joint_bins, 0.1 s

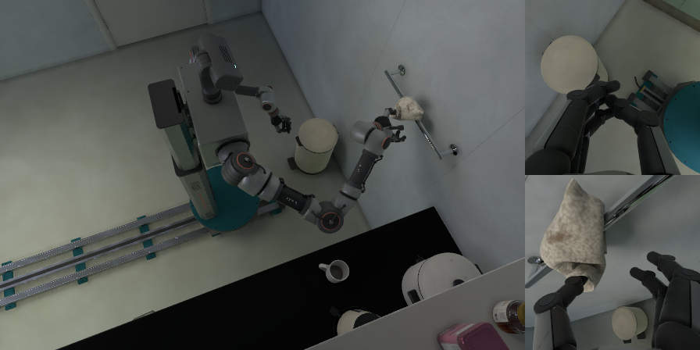R joints 62 42 -40 100 -137 66 -26, 739 -220 1085, 86 20 -47, -9 -85 -52, 61, tips 0 -45 145, 23 57 147, 0 34 147, -23 57 147. L joints -7 25 -20 99 -147 56 -130, 429 161 574, 37 -33 -87, -81 -57 -13, 0, tips 0 -2 141, 23 1 144, 0 -11 150, -23 1 144. Torso joints 655. Base. Camera -14 -784 2329, 12 38 -92, 95 -30 1

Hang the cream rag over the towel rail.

128 128 128 128 128 128 128 126 128 128 128 128 128 128 128 128 128 128 128 128 128 128 128 128 128 128 128 0 128 130 129 128 127 129 128 127 129 128 126 128 128 128 128 128
